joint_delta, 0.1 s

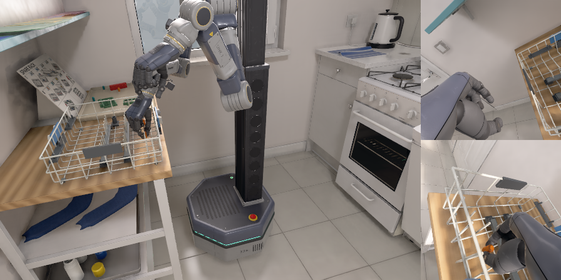R joints -40 31 -24 70 0 -64 20, 392 229 883, 0 0 -100, 71 70 0, 0, tips 16 36 124, 16 58 125, 7 44 64, -10 43 57, -22 41 52. L joints 91 28 -36 128 45 -102 -7, 344 421 1097, 17 0 -98, -95 -26 -17, 17, tips 15 -24 124, 15 -69 125, 6 -43 75, -10 -41 66, -21 -40 59. Torso joints 673. Base. Camera 339 1112 1328, -19 -85 -50, -97 25 -6

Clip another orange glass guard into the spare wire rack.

R500499500499500501500503t500497500i500503500m500500500r499500499l500500500 L500500500500500500500499t500500500m500499501r500500500l500500500 B500500500
